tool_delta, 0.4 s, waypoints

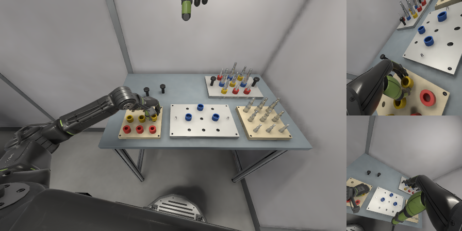R 33 55 326, 0 100 0, 18 0 98, 96, tips 15 -12 123, 21 106 124, 4 106 125, -13 107 122, -28 104 102. L -98 495 403, 0 100 1, -53 1 -85, 28, tips 15 -24 124, 24 -67 126, 6 -67 125, -10 -40 65, -21 -39 59. Base. Camera 550, 0 77 63, 100 0 0

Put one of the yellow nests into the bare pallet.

R500500500500500500500t500500500 L529469457500500501485t501489497i499506498m500505499r500500496l501499497 B500500500
